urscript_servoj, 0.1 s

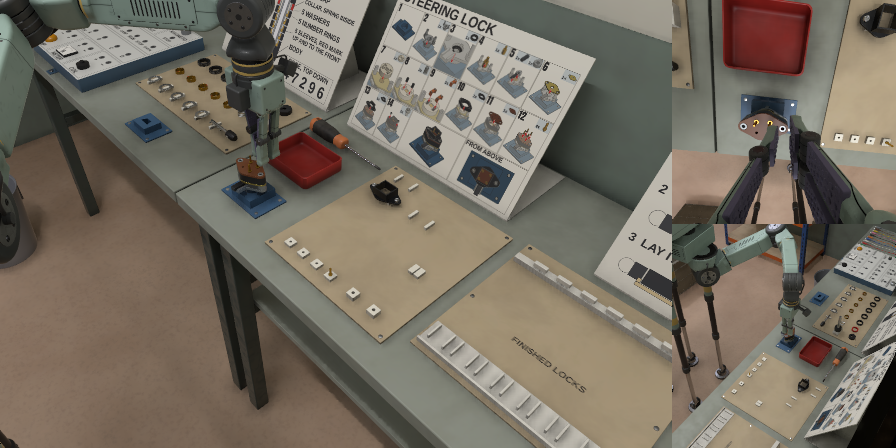R joints -52 110 81 110 69 90 -60, 671 -51 114, 1 0 -100, 0 -100 0, 13. Torso joints 600. Base. Camera 154 -678 682, 55 49 -68, 66 -75 0
servoj([-0.9092, 1.9192, 1.4205, 1.9231, 1.1962, 1.5777, -1.0399])
rq_move(227)
set_torso([0.600])
set_base([0.000, 0.000, 0.0000])

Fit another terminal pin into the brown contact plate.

servoj([-0.8096, 1.9229, 1.4476, 1.9604, 1.2012, 1.5442, -1.1154])
